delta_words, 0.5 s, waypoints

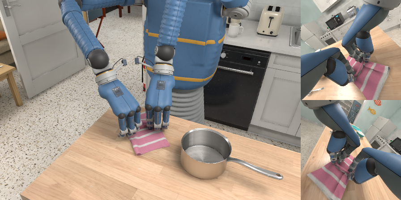R -87 711 823, 3 100 1, 61 -1 -79, 0, tips 28 70 197, 37 94 199, 7 85 200, -22 84 194. L 15 710 853, -3 100 0, 8 0 100, 0, tips 26 -62 198, 37 -85 201, 7 -81 198, -22 -81 194. Camera 737, 0 57 82, 100 -1 0

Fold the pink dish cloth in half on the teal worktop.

R right 1 up 55 away 2 cw 1t502529487i499485495m501489495r500500500 L up 56 cw 1t505465486i499522491m501505497r500500500
